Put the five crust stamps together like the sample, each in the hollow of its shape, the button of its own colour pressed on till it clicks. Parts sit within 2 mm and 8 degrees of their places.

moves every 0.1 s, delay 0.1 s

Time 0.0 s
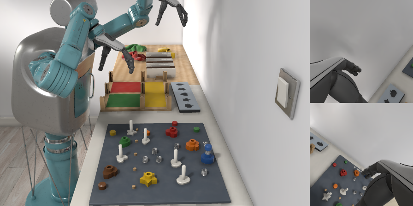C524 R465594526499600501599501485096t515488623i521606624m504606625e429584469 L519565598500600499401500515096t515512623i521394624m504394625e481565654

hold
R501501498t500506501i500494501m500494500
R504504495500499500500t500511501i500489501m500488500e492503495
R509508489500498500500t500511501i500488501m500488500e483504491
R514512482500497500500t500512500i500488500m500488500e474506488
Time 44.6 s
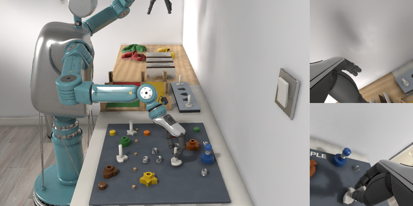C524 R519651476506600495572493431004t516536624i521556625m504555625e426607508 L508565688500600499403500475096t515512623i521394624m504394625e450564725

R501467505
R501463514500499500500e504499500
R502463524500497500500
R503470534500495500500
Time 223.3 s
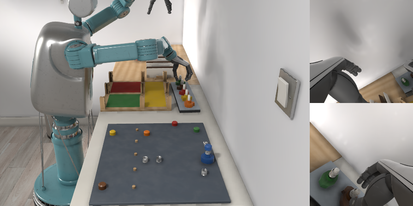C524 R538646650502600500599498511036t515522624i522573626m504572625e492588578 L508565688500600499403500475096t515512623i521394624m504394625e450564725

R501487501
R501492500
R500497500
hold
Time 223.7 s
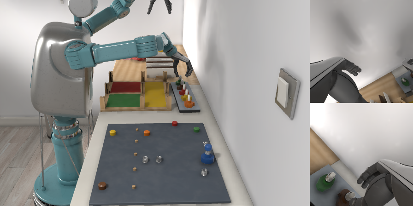C524 R538642651502600500599498511036t515522624i522573626m504572625e492585578 L508565688500600499403500475096t515512623i521394624m504394625e450564725

hold
hold
R499499497499501500500
R499497493
R497495487500502500500
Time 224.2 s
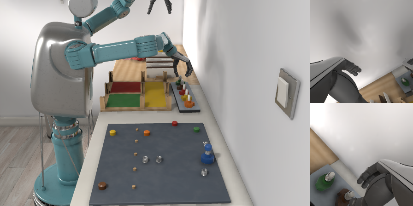C524 R538642649502600499599498510036t515522624i522573626m504572625e492585577 L508565688500600499403500475096t515512623i521394624m504394625e450564725

R495493481501503500500
R494492473500504500500
R494493466500505500500
R492496458500506500500e491495465
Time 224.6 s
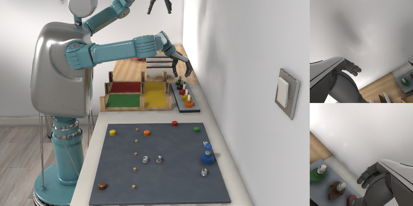C524 R536639639502600500600498505036t515522624i522573626m504572625e490584567 L508565688500600499403500475096t515512623i521394624m504394625e450564725

R491498452500507501500
R489499447500508501500
R487501444500508501500
R488500443500507500500e477502454
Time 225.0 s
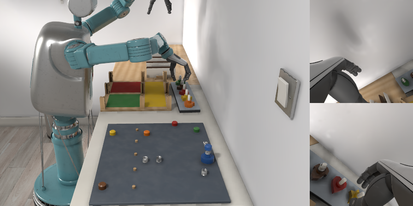C524 R531638617502600500600498494036t515522624i522573626m504572625e484584549 L508565688500600499403500475096t515512623i521394624m504394625e450564725

R490499442499507500500
R491498443499508501500
R491498444500508501500
R490499445500507500500e466509464
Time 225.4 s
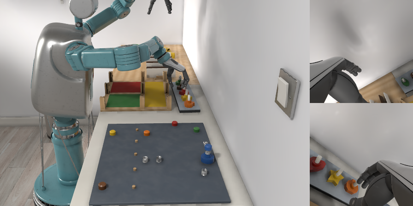C524 R527638594502600500599498483036t515522624i522573626m504572625e472587531 L508565688501600499403500475096t515512623i521394624m504394625e451565725

R490500446499507500500
R489500447499508500500
R489501446500508501500
R490500446500508500500
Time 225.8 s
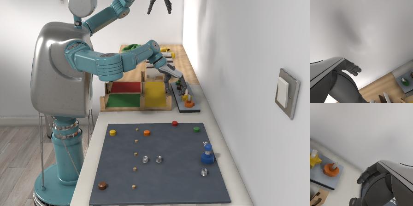C524 R522638571502600500596498473036t515522624i522573626m504572625e456592517 L508565688500600499403500475096t515512623i521394624m504394625e450565725

R490501446500507500500
R489501445500507500500
R489501443500508500500
R488501444499508500500e462519490
